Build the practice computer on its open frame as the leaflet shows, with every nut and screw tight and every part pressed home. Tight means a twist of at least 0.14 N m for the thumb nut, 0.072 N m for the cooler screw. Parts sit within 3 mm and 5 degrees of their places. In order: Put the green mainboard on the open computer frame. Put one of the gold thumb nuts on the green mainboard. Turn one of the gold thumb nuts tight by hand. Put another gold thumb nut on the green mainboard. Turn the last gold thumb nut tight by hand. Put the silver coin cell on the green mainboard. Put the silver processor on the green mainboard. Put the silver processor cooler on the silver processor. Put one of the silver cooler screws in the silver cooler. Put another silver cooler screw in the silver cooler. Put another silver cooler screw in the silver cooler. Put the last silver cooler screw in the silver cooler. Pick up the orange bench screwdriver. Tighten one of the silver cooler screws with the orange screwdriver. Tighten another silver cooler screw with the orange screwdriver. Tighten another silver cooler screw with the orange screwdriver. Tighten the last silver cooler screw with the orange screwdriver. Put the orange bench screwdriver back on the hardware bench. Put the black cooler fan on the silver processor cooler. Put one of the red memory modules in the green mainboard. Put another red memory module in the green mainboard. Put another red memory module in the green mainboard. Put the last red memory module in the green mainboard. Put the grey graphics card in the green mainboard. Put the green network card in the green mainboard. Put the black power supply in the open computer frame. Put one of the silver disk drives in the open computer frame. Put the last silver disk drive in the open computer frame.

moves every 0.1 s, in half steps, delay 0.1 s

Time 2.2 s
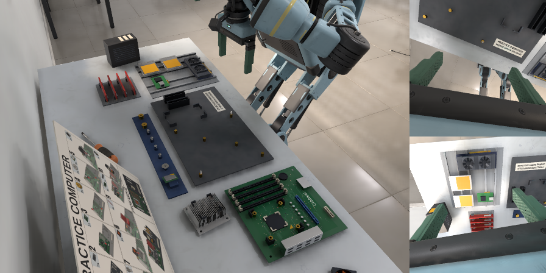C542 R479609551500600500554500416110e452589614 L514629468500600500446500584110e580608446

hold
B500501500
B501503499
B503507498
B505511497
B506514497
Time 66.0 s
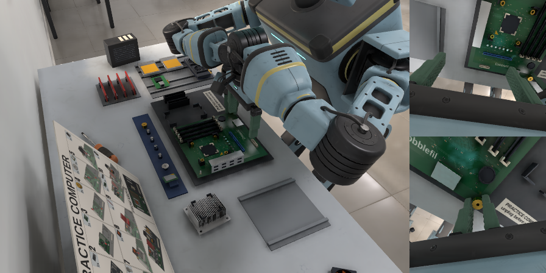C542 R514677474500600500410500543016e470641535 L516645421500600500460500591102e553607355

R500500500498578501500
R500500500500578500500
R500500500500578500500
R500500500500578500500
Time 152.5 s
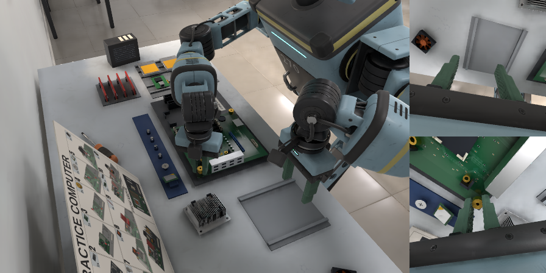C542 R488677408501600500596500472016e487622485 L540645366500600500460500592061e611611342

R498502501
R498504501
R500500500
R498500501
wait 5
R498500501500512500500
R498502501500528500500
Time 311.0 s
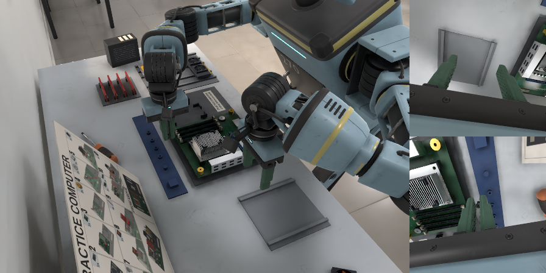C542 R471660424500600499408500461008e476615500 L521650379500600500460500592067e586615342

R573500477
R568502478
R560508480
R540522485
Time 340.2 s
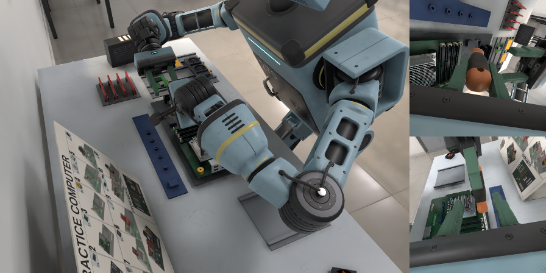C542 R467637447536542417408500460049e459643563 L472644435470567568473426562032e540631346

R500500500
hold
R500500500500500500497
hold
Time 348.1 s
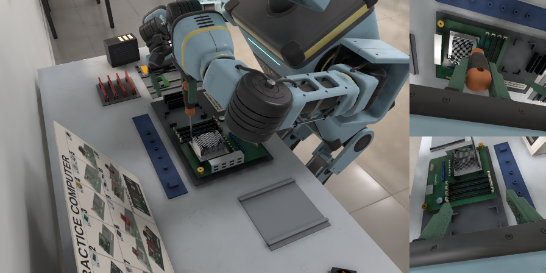C542 R469655472533557425408500460090e472638586 L482636436500600500460500592032e516593368

hold
L500502500
hold
L500500500
hold
hold
hold
hold
hold
L500502500
hold
L500504500
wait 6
L500502500
hold
L500504500
hold
L497504499
hold
hold
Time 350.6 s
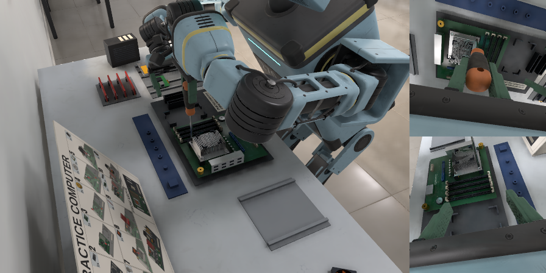C542 R469655472533557425408500460090e472638586 L482636436500600500460500592032e516594368

L500502500
hold
L500504500
hold
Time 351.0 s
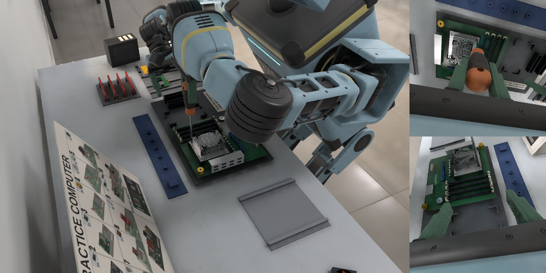C542 R469655472533557425408500460090e472638586 L482636436500600500460500592032e516594368

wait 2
L501502497
hold
L500504500
hold
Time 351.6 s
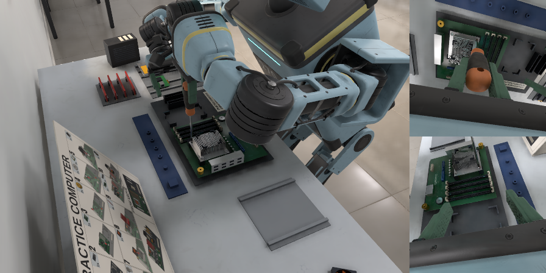C542 R469655472533557425408500460090e472638586 L482636436500600500460500592032e516594368

hold
hold
R500500500 L498502501
hold
L499504503
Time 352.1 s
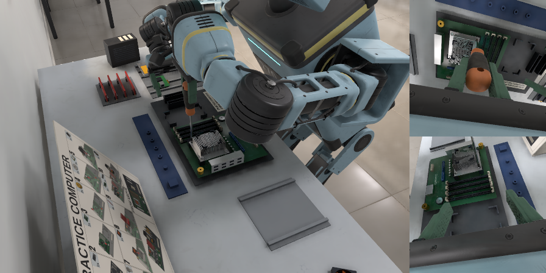C542 R469655472533557425408500460090e472637586 L482636436500600500460500592032e516594368

hold
hold
L500502500
hold
L499504498
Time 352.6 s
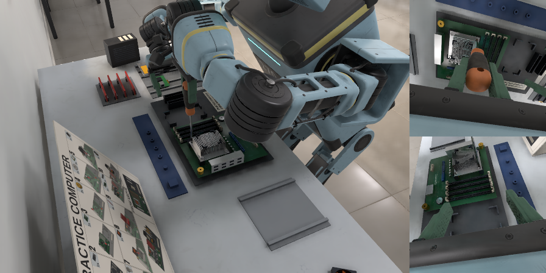C542 R469655472533557425408500460090e472637586 L482636437500600500460500592032e516593368

hold
L500502500
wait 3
L500498500
hold
L500496500
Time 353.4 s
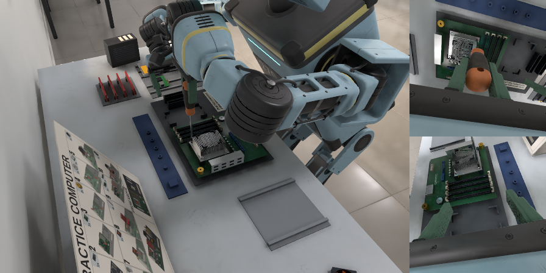C542 R469655472533557425408500460090e472637586 L482636436500600500460500592032e516594368

L500494496503500501500
hold
L502498499
hold
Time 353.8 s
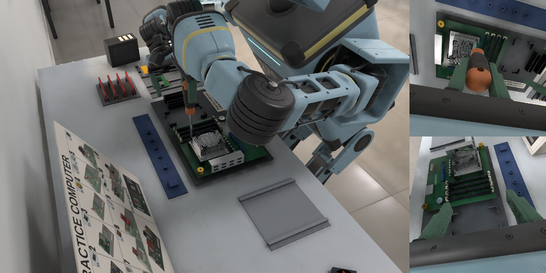C542 R469655472533557425408500460090e472637586 L482635436500600501460499592032e517594367

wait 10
L498500501
hold
hold
hold
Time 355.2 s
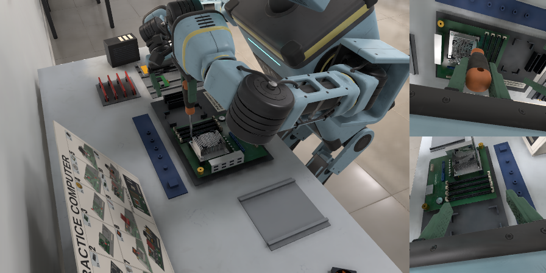C542 R469655472533557425408500460090e472637586 L482635436500600501460499592032e516594368

hold
hold
hold
L501498502
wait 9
L500502500
L500504500
L500504500
L500504500
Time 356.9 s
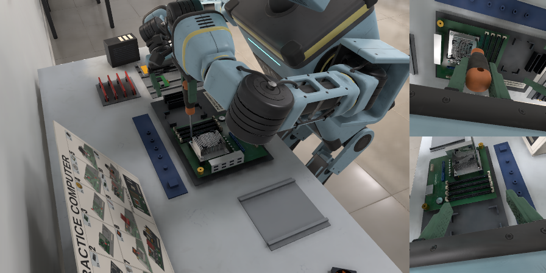C542 R469655472533557425408500460090e472637586 L482635436500600501460499592032e516594368

L500506500
hold
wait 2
L501504502
hold
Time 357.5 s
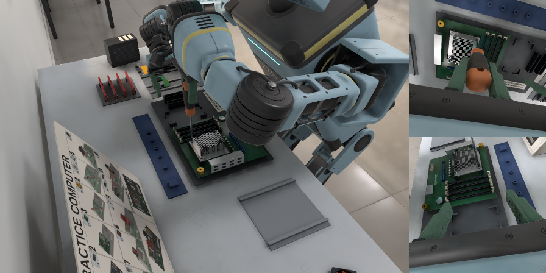C542 R469655472533557425408500460090e472637586 L482636436500600501460499592032e516594368

hold
L500504500
L500500500500500500500
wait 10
L500502500
hold
L500504500
L500504500500504500500
L500504500500510500500
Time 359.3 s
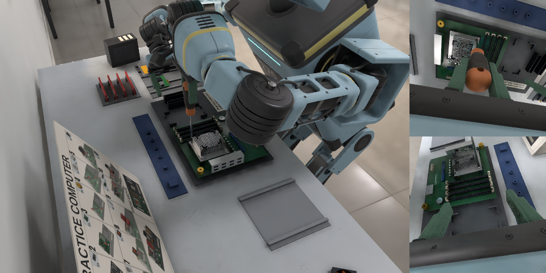C542 R469655472533557425408500460090e472637586 L482636436499600500460499592032e516594368

L500504500500514500500
L500504500500516500500
L500504500500516500500
L500504500500516500500
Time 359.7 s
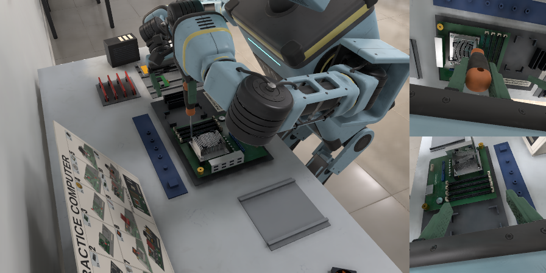C542 R469655472533557425408500460090e472637586 L482636436500600500470499595032e516595368

L500502500500518500500
L500504500500518500500
L500504500500516500500
L500504500500516500500
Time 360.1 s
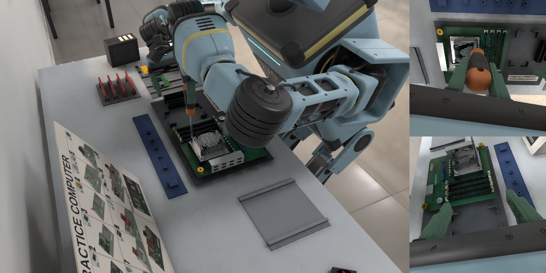C542 R469655472533557425408500460090e472637586 L482636436500600501482499598032e516596368

L498504501499516498500
L498502501499516498500
L500504500500516500500
L500504500500516500500
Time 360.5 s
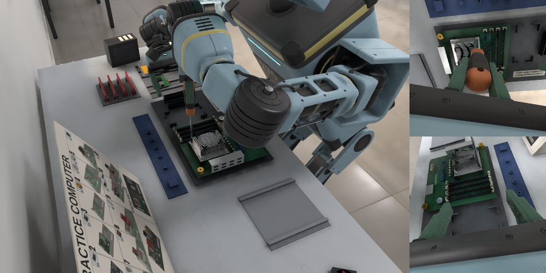C542 R469655472533557425408500460090e472637586 L482636436500600500494500600032e515596368

L500502500500516500500
L500504500500516500500
L499504498502516499500
L499502498502516499500
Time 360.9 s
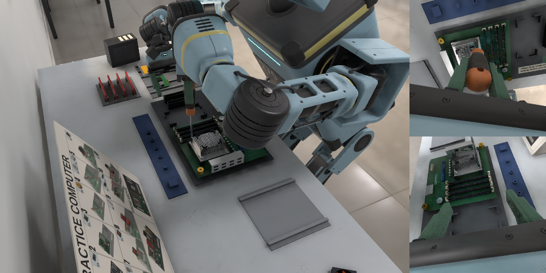C542 R469655472533557425408500460090e472637586 L482636436500600500506500600032e515597368

L500504500500516500500
L500504500500516500500
L500502500500516500500
L500502500500516500500
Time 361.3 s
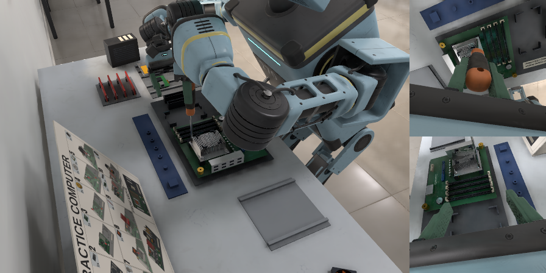C542 R469655472533557425408500460090e472637586 L482636436500600500518500598032e515598368

L500504500500516500500
L500504500500516500500
L500504500500516500500
L500502500500516500500
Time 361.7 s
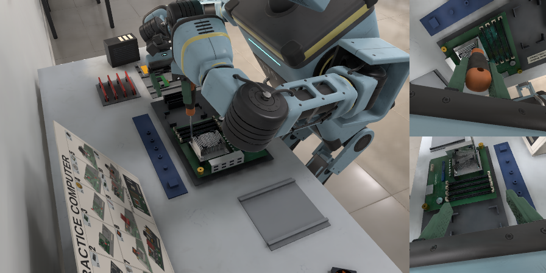C542 R469655472533557425408500460090e472637586 L483636436501600500530500595032e515599368

L500502500500516500500
L500504500500516500500
L500504500500516500500
L500502500500516500500
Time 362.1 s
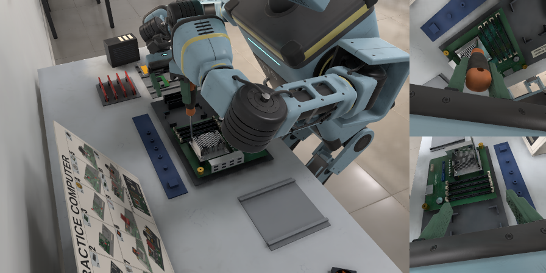C542 R469655472533557425408500460090e472637586 L483636436500600500542500591032e514600368

L500502500500516500500
L500504500500516500500
L499504498502516499500
L496504500501516497500
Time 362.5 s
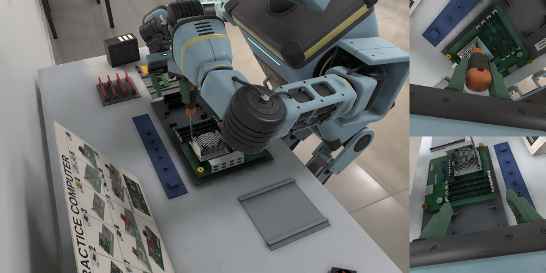C542 R469655472533557425408500460090e472637586 L483636436500600500553500585032e514600368

L498502504499516498500
L500502500500516500500
L503504501501516502500
L499502498502516499500
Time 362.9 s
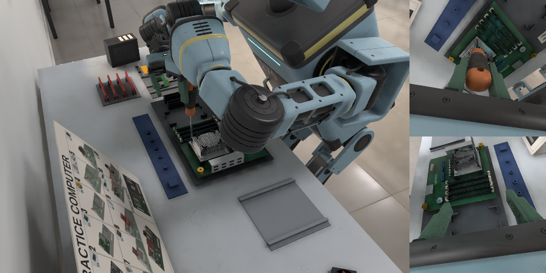C542 R469655472533557425408500460090e472637586 L483636436501600500563500578032e514601369

L499502498502516499500
L501504502500516500500
L500504500500516500500
L501502502500516500500
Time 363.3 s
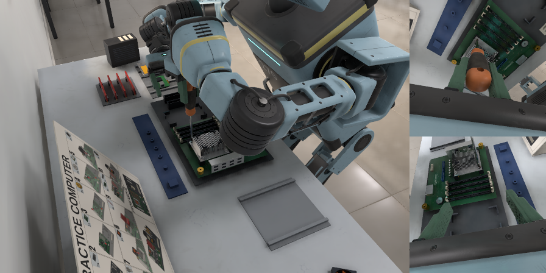C542 R469655472533557425408500460090e472637586 L483636436501600499573500569032e513602369

L501502502500516500500
L501504502500516500500
L499504498502516499500
L499502498502516499500
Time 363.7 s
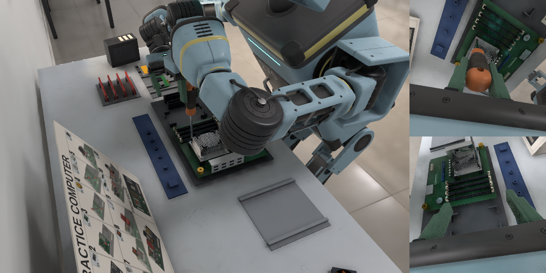C542 R469655472533557425408500460090e472637586 L483636436501600499580500561032e513602369

L499502498502516499500
L501504502500516500500
L501504502500516500500
L501502502500516500500
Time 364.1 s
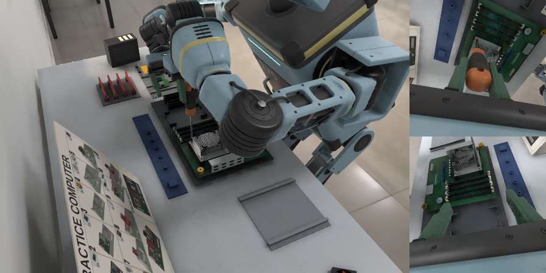C542 R469655472533557425408500460090e472637586 L483636436501600499587500549032e513603369

L499502498502516499500
L496502500501516497500
L498502504499516498500
L501504502500516500500
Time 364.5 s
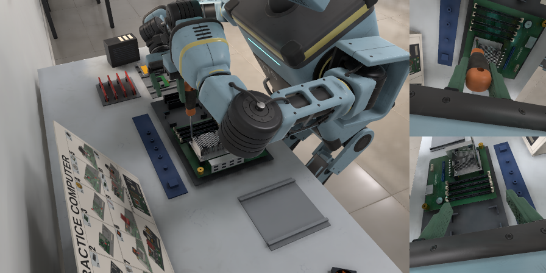C542 R469655472533557425408500460090e472637586 L482636436502600499592498539032e512604370

L503502501501516502500
L499502498502516499500
L499504498502516499500
L501504502500516500500
